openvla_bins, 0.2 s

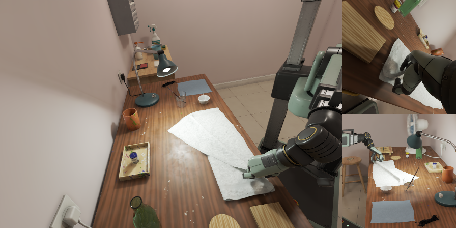R 308 221 576, 23 57 79, -97 17 16, 15, tips 18 26 107, 17 68 108, 6 43 73, -10 40 66. Camera 567, -14 -80 -58

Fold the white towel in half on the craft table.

133 129 126 128 128 128 39 128 128 128 128 128 128 128 128 128 128 128 128
